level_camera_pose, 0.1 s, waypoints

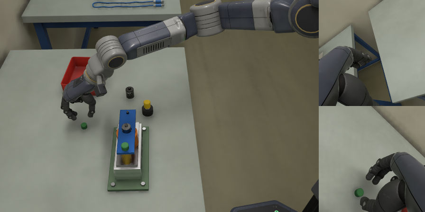R -238 693 649, 1 100 0, -100 1 -7, 32, tips 15 23 124, 24 70 125, 6 70 125, -10 40 66, -22 39 59. L 114 484 78, 0 100 0, 98 0 18, 96, tips 15 12 123, 21 -106 124, 4 -106 125, -13 -107 122, -28 -104 102. Base. Camera 760, -1 71 70, 100 1 0
R440673412501600500400501493032t500500500i500500500m500500500r500500500l500500500 L529621270500600500598500518096t500500500i500500500m500500500r500500500l500500500 B500500500

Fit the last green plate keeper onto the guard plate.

R440674413501600500400501492031l501500500 L529621269500600500598500518096
